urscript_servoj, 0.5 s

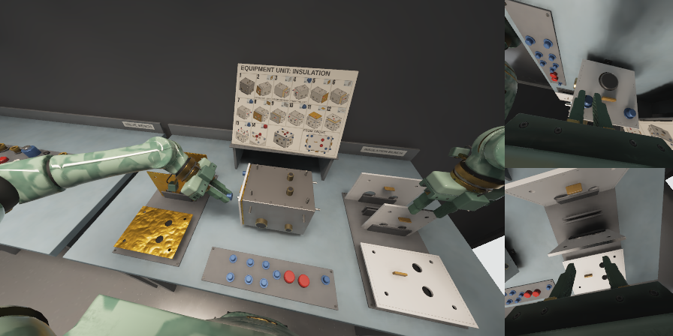R joints 75 70 -70 105 121 -114 -109, 432 -393 183, 0 -1 -100, 0 -100 1, 50. L joints 69 61 -81 112 123 -58 -38, 410 147 146, 0 -71 -71, 100 0 0, 15. Torso joints 391. Base. Camera 128 14 573, 69 12 -71, 18 -98 0
servoj([1.3115, 1.2287, -1.2292, 1.8399, 2.1079, -1.9820, -1.9014]) # right
rq_move(139) # right
servoj([1.2017, 1.0618, -1.4152, 1.9630, 2.1532, -1.0098, -0.6632]) # left
rq_move(220) # left
set_torso([0.391])
set_base([0.000, 0.000, 0.0000])

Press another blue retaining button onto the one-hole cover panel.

servoj([1.2220, 1.0315, -1.4268, 1.9721, 2.1146, -1.0126, -0.5997]) # left
rq_move(255) # left
